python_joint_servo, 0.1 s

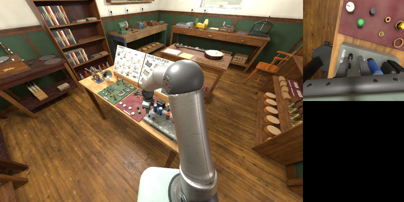R joints -25 29 1 105 0 45 -52, 493 219 120, 0 0 -100, 98 -21 0, 26. Torso joints 505. Head 5 46. Camera 13 156 718, 70 6 -72, 8 -100 0
arm.servo_j([-0.441, 0.513, 0.010, 1.833, -0.001, 0.793, -0.909])
arm.gripper.move(0.026)
torso.move(0.505)
head.move(0.079, 0.799)

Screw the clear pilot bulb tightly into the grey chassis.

arm.servo_j([-0.417, 0.540, 0.047, 1.776, -0.026, 0.824, -1.030])
head.move(0.077, 0.799)
